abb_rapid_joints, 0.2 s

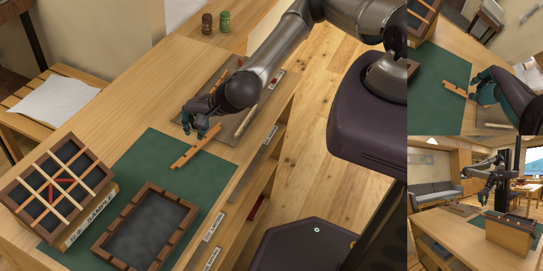R joints 46 107 67 123 23 -88 -79, 459 93 95, 4 0 -100, 97 -24 4, 6, tips 15 33 126, 25 67 129, 5 42 111, -10 40 65, -21 39 58. Torso joints 820. Base. Camera 121 689 810, 32 -61 -73, -88 -47 0
MoveAbsJ [45.5,107.5,67.2,123.2,23.4,-87.6,-79.2], vmax, fine, tool0;
g_MoveTo 6.3;
Set_thumb [15.2,33.1,125.8];
Set_index [24.7,66.7,128.7];
Set_middle [5.0,42.0,111.5];
Set_ring [-10.2,40.3,64.7];
Set_little [-21.2,39.2,58.4];
Set_torso [820.0];
Set_base [0.0,0.0,0.0];

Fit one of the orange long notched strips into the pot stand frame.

MoveAbsJ [45.5,107.4,67.2,123.1,23.5,-87.6,-79.2], vmax, fine, tool0;
g_MoveTo 59.3;
Set_thumb [14.6,-4.6,124.9];
Set_index [16.4,104.0,124.5];
Set_middle [6.1,42.2,78.3];
Set_ring [-10.2,40.3,65.7];
Set_little [-21.2,39.2,59.4];
Set_base [-0.1,-0.1,0.0];
